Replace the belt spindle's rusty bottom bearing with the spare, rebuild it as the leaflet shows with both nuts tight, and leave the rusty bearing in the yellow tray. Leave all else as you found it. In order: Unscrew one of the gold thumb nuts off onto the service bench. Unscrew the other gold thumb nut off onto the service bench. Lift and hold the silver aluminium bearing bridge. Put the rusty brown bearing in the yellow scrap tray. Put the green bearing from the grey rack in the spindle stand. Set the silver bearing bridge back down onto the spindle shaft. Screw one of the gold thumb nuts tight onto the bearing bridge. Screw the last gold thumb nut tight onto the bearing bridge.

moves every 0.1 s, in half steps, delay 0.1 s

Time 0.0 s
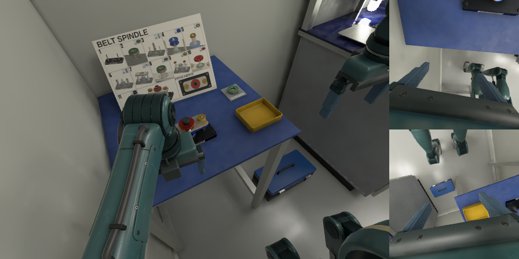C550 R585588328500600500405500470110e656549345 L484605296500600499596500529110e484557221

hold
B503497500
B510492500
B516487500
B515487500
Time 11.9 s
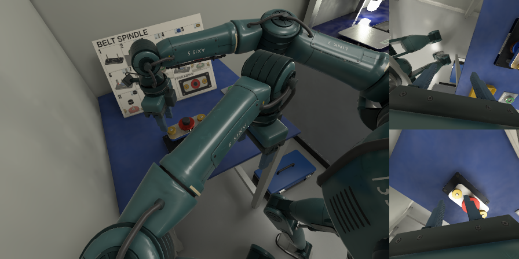C550 R473609344500600500518500598044e546556360 L529602309500600500459500591078e482562252

R504546506
R502542502
R500530502
R500518502
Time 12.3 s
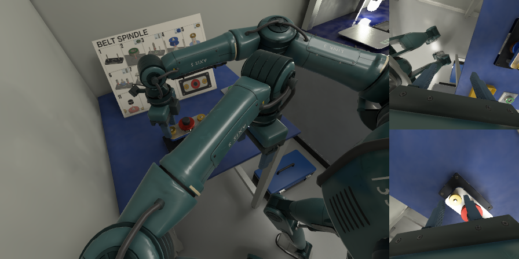C550 R474618345501600500516500599044e546560363 L529602309500600500459500591078e482562252

R500508500
R500502500
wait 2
R500500502500500502460
R500500502500498502460
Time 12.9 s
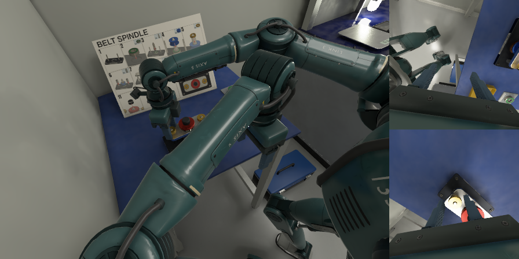C550 R474620345500600500516500599044e546562363 L529602309500600500459500591078e482562252

R500498502498498500462
R500498500498496500500
R500500500500476500500
R500500498500450500500
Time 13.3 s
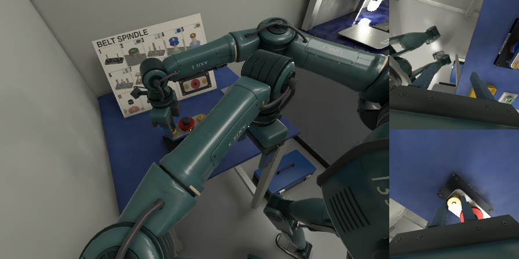C550 R474620346500600500515500599029e547562364 L529602309500600500459500591078e482562252

R500500498502424500500
R500500498502414500500
R500500500502444500500
hold
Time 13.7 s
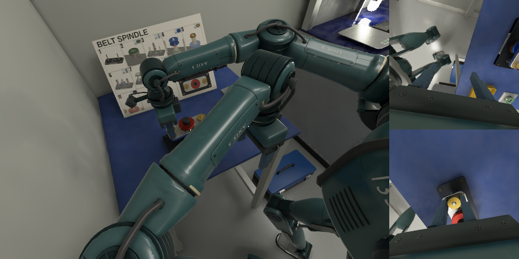C550 R474620346500600500464500593028e547563364 L529602309500600500459500591078e482562252

hold
hold
R508500504500500500510
R514500505500500500503
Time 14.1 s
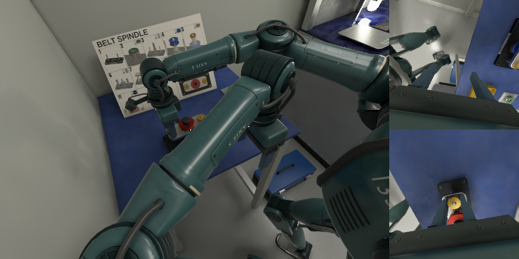C550 R474620346500600499457500590028e547563364 L529602309500600500459500591078e482562252

R510500497502500500500
R493498486
R471498482
R461498486
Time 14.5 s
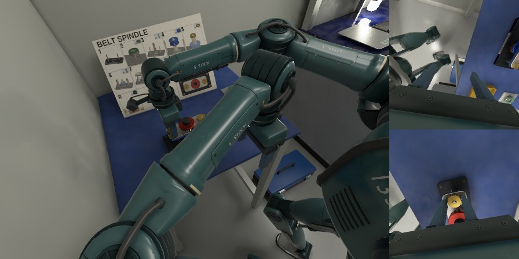C550 R474620346500600500457499590032e547563365 L530602309500600500459500591078e482562252

R486500505
R520500527
R540500527
R541500519
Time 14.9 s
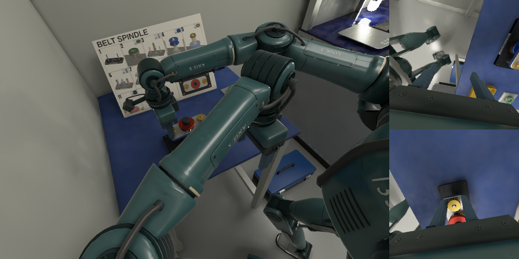C550 R474620346500600499456501590033e546564362 L529602309500600500459500591078e482562252

R514500495
R482500473
R460500473
R457500483
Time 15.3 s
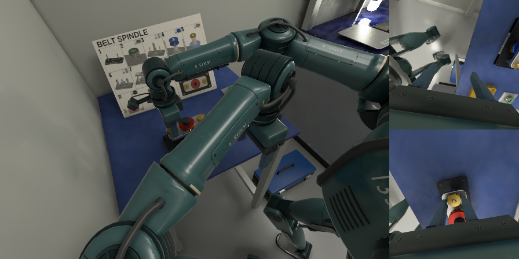C550 R474620346500600501457499590032e548563366 L529602309500600500459500591078e482562252

R486500505
R520500527
R540498527
R543500519
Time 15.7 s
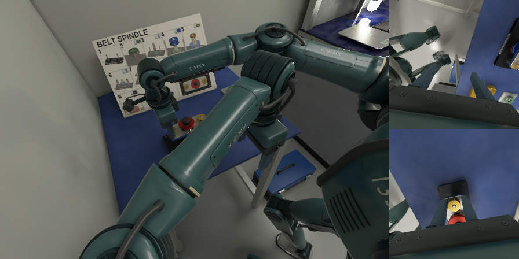C550 R474620346500600499456501590032e546564362 L529602309500600500459500591078e482562252

R514500495
R482500473
R460500473
R457498483
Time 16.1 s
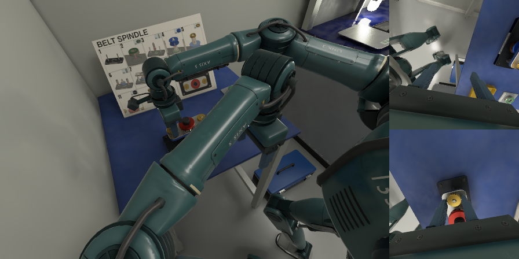C550 R474620346500600501457499590032e548563366 L529602309500600500459500591078e482562252

R486500505
R518500527
R538500526
R543500519
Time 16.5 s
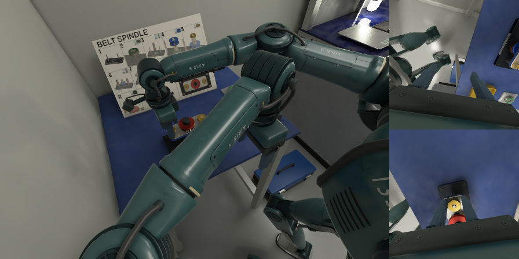C550 R474620346500600499456500590033e545564362 L529602309500600500459500591078e482562252

R516500495
R482500473
R458500473
R457500483
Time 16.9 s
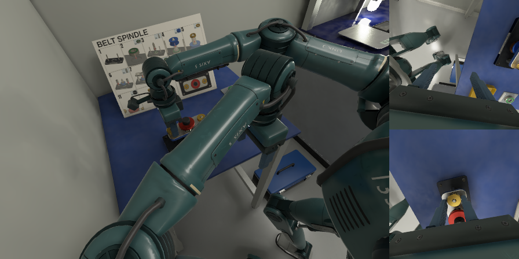C550 R474620346499600501457499590032e548563366 L530602309500600500459500591078e482562252

R486500505
R518500527
R540498527e533482550
R543500519
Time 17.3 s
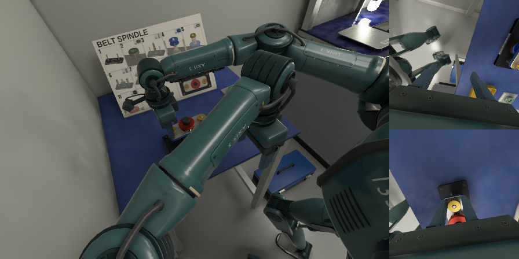C550 R473620346500600499456501590032e545564362 L529602309500600500459500591078e482562252

R514500495
R484498475
R463498476
R463498484
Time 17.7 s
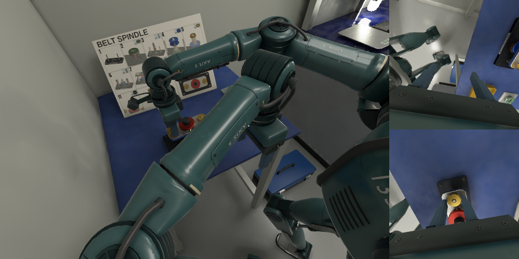C550 R474620346500600501457499590032e548562366 L529602309500600500459500591078e482561252

R490500499
R517502511
R519500511
hold
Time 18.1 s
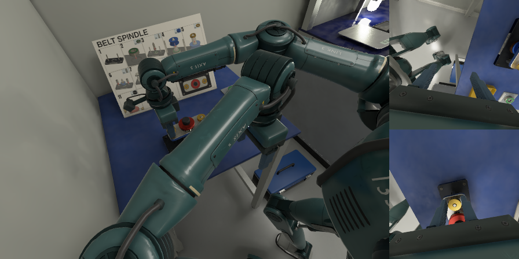C550 R474620346500600500456500590031e546563363 L529602309500600500459500591078e482561252

hold
hold
R508500504
R514500507
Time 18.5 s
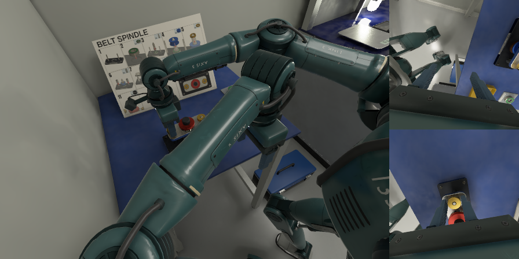C550 R474620346500600500456500590031e547562364 L529602309500600500459500591078e482561252

R506500496
R491500483
R471500482
R463500486
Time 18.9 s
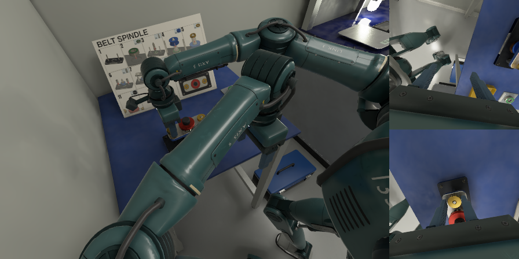C550 R474620346500600501457499590032e547562365 L529602309500600500459500591078e482561252

R486500505
R518500527
R540500527
R543500519
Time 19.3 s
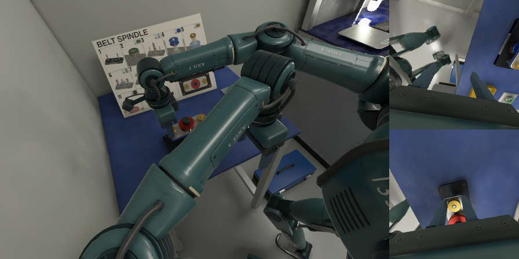C550 R473620346500600499456501590032e545563362 L529602309500600500459500591078e482561252

R514500495
R482500473
R460500473
R457500483
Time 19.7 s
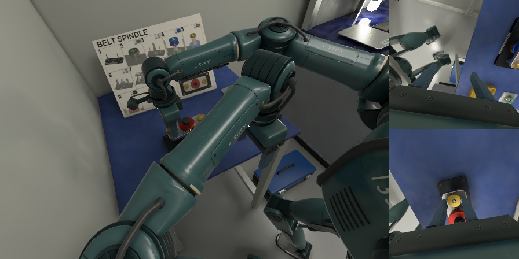C550 R474620346500600501457499590032e548562365 L529602309500600500459500591078e482561252

R486500505
R520500527
R540498527
R541500519
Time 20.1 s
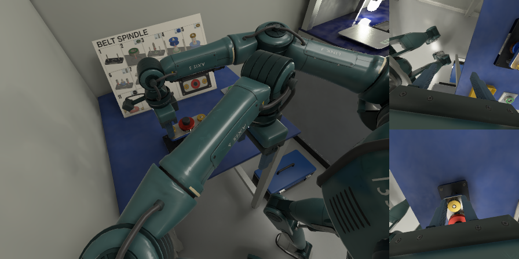C550 R473620346500600499456500590032e545563362 L529602309500600500459500591078e482561252

R514500495
R484500475
R460498473
R457498483
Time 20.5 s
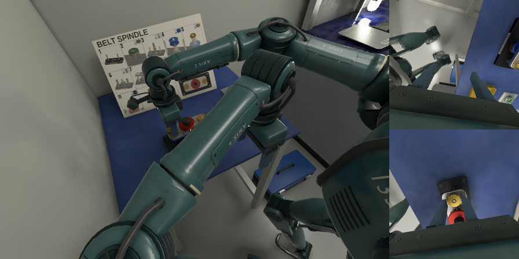C550 R473619345500600500457500590032e546563362 L529602309500600500459500591078e482561252

R486500505
R520500527
R540500527
R541500519
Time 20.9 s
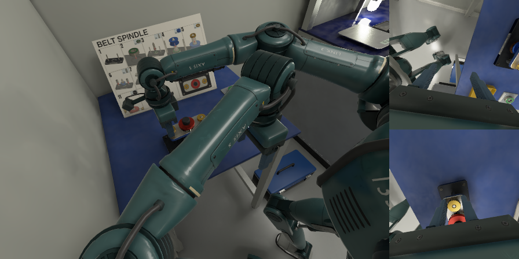C550 R474619346500600499456501590032e546563362 L529602309500600500459500591078e482561252

R514500495
R482500473
R460500473
R457500483
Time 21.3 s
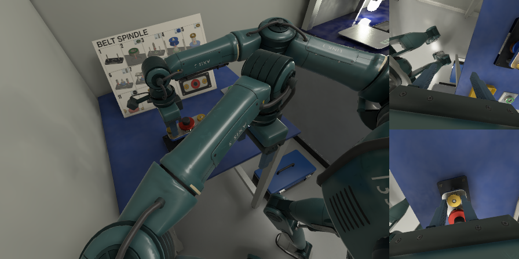C550 R474619346500600501457499590032e548562365 L529602309500600500459500591078e482561252

R486500505
R518500527
R540500527
R543500519
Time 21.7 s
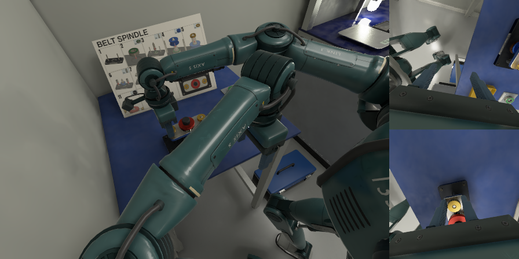C550 R473619346500600499456501590033e545564362 L529602309500600500459500591078e482561252

R514500495
R482500475
R463500476
R463498484
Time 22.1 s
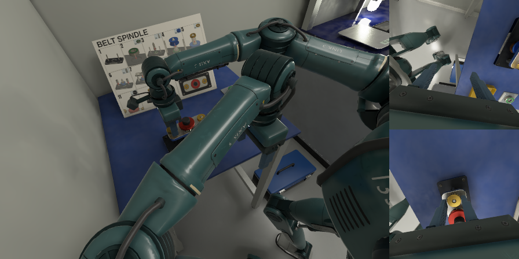C550 R474619346500600501457499590032e548563366 L529602309500600500459500591078e482561252

R490500499
R517500511
R519500511
hold
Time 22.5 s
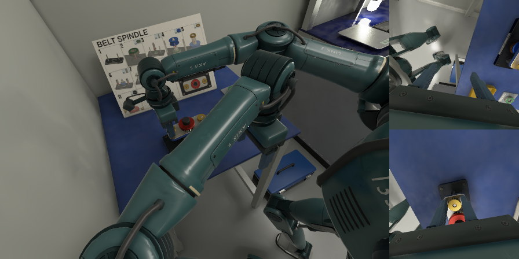C550 R474619346499600500456500590031e547563364 L530602309500600500459500591078e482561252

hold
hold
R500500500500452500468
R500500500500402500500
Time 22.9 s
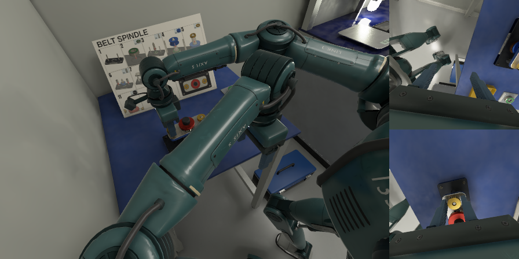C550 R474619346500600500452500588031e547563364 L529602309500600500459500591078e482561252

R500500500502388500500e496500498
R500500502502386500500
R500500502502386500500
R498500502502386500500
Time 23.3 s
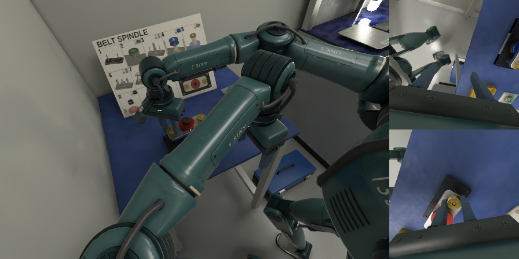C550 R474619346500600499402500521028e547564364 L529602309500600500459500591078e482562252

R498500502502386500500
R498500502502386502500
R498498502502386502500
R498498502502386502500
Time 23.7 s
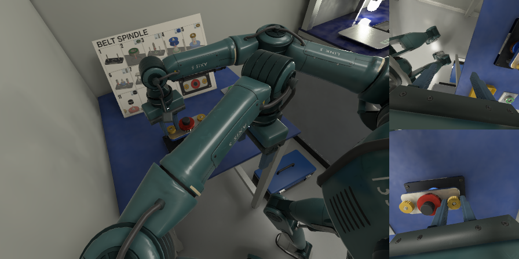C550 R474619346501600499421500439028e546565364 L530602309500600500459500591078e482562252

R496498502502386502500
R496496500502394502500
R496496500502434502500
hold
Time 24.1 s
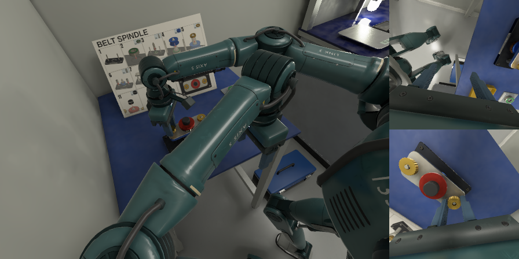C550 R474619346501600499488500401028e546567364 L530602309500600500459500591078e482562252

hold
R496500500500500502500
hold
hold
R496490500500508502500
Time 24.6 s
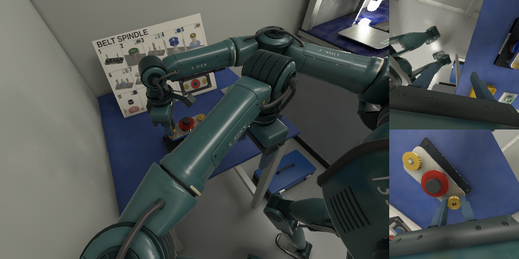C550 R474619346501600500493500400028e546567364 L530602309500600500459500591078e482562252

R498480500500518502500
R506464504500530502500
R519454509500540502500
R545460521498546500500e535468542
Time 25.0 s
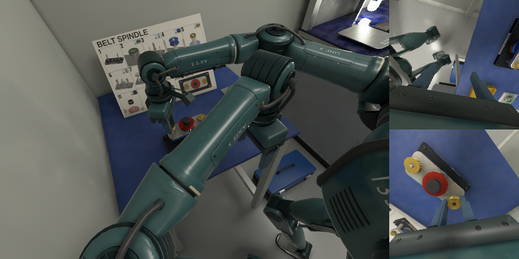C550 R474615346500600500481500402028e547564365 L529602309500600500459500591078e482562252

R566474532498548498500
R584488539498550498500
R591498544498550498500
R593502546498550498500
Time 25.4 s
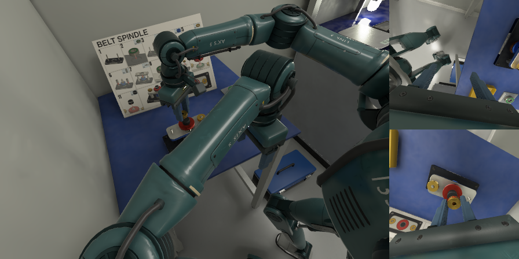C550 R488608353499600500447500415028e559559377 L529602309500600500459500591078e482562252

R591508544500550498500
R580526537500550498500
R562548530498550498500
R547572523498550498500
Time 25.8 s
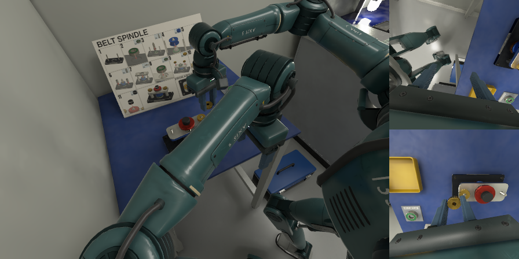C550 R507611362499600500419499441028e576560390 L530602309500600500459500591078e482562252

R533588516498550498500
R523584509500550500500e521528513
R516570507500548500500e510522507
R508552504500546500500e506516504
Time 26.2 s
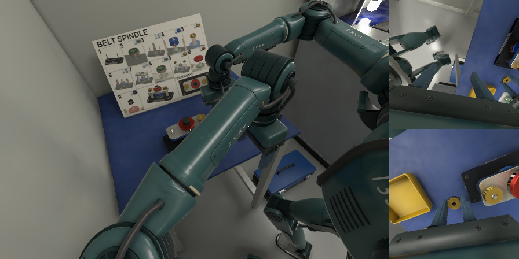C550 R515628366500600500403500476028e584567395 L529602309500600500459500591078e482562252

R504536502500544500500
R502522500500532500500
R500512500500520500500
R500506500500510500500
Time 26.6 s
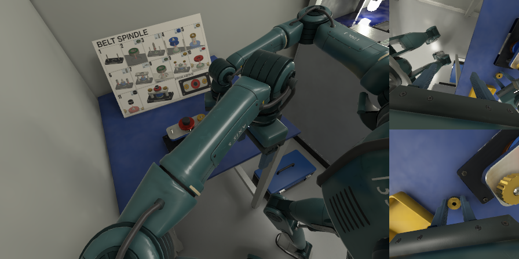C550 R517637366500600500400500507028e584569396 L529602309500600500459500591078e482561252

hold
hold
R500500500500500500500
hold
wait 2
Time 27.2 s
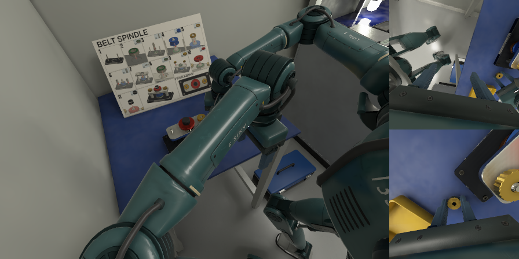C550 R516637366500600500401500512028e584569396 L529602309500600500459500591078e482562252

R500500500500500500514
hold
hold
hold
hold
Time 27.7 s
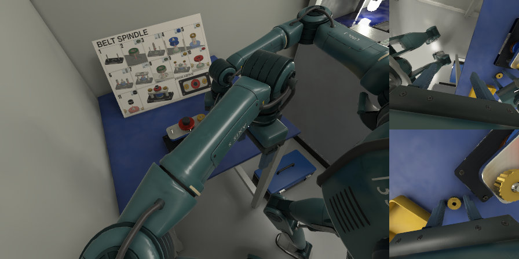C550 R516637366500600500401500512042e584569396 L529602309500600500459500591078e482562252

hold
R500496500498512500500
R500488500498528500500
R496470500500550500500
R492450496500572498500
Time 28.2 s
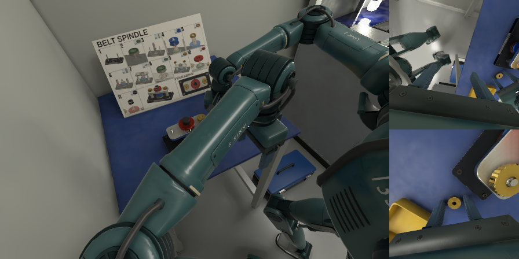C550 R516636366500600500403500522042e584569396 L529602309500600500459500591078e482561252

R488430493498588498500
R481422491500594500500e487458487
R469428484500598500500e473458480
R459442479500598498500e460464473
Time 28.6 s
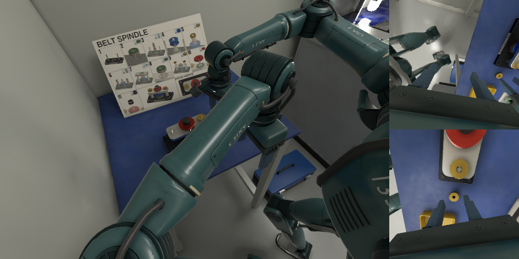C550 R514622365500600500435500576042e582562394 L529602309500600500459500591078e482562252

R447462475500592498500e450472467
R442480472500580500500e448482465
R453492477500560500500e456490469
R469496484500538500500
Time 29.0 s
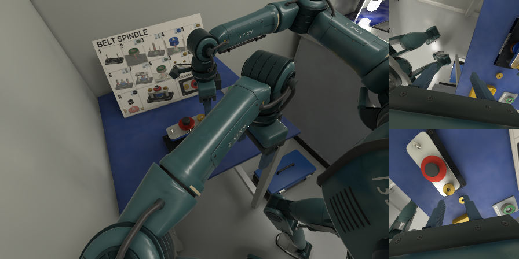C550 R503612359500600500498500600042e572556387 L529602309500600500459500591078e482562252

R486500493500518502500
R496500498
hold
hold
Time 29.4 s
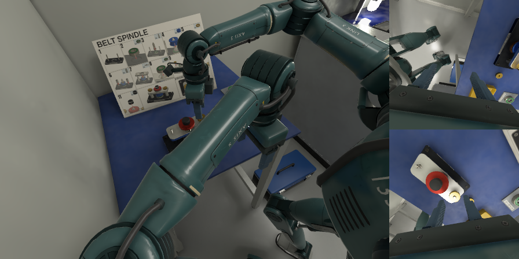C550 R498612357500600500516500599042e568555384 L529602309500600500459500591078e482561252

R500508500
R502518500
R504530500
R502534500
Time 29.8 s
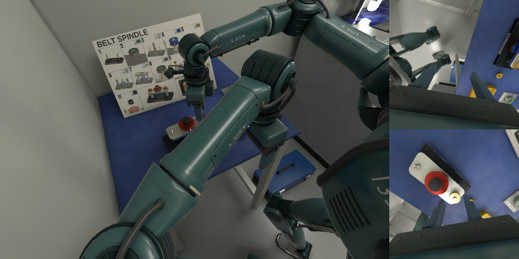C550 R499615357500600500516500599042e568556385 L529602309500600500459500591078e482562252

R500530502
R500520500
R502510500
hold
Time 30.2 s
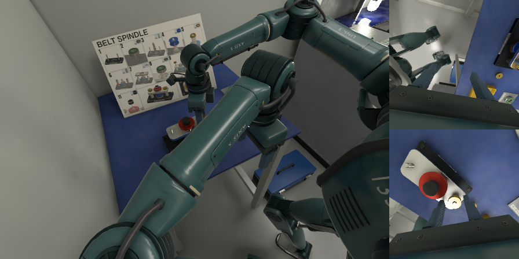C550 R499620357500600500516500599042e568559385 L529602309500600500459500591078e482562252

hold
hold
R498498500500500500460
R498498502500500500460
R498500500500500500460
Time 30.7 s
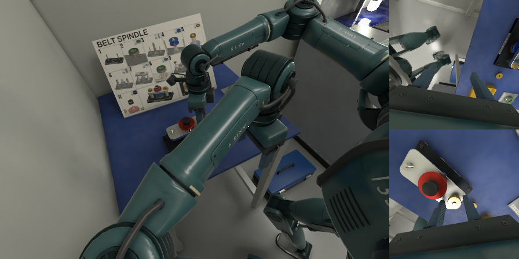C550 R499620357500600500516500599035e568559385 L529602309500600500459500591078e482562252

R500500500500496500500
R500500500500474500500
R500500500500450500500
R500500500500426500500
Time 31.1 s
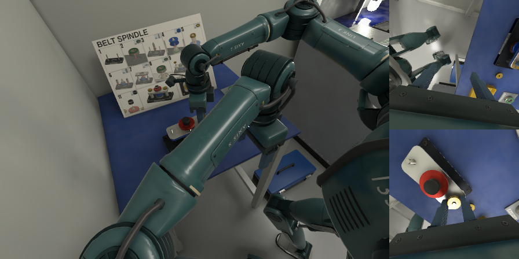C550 R499620358500600500502500600028e568560385 L529602309500600500459500591078e482562252

R500500500500414500500
R500500498500444500500
R500500498500482500500
hold
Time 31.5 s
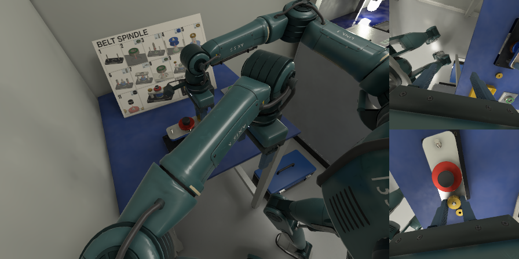C550 R499620358500600499457501590028e568561386 L529602309500600500459500591078e482562252

hold
R508500504500500500510
R514500507500500500503
R506500496
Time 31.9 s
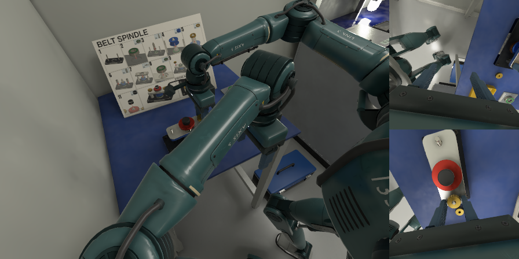C550 R500620358500600499457501590038e569562386 L529602309500600500459500591078e482562252

R491500483
R471500482e471492478
R463500486e469496476
R486498505
